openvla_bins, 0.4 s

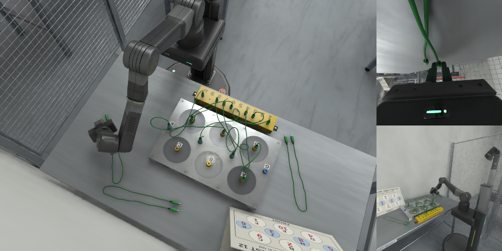R -406 -13 1266, -39 -37 84, -86 48 -19, 12. Base. Camera 1195, 0 -38 -93

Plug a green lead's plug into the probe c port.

132 125 108 128 128 128 1 128 128 128
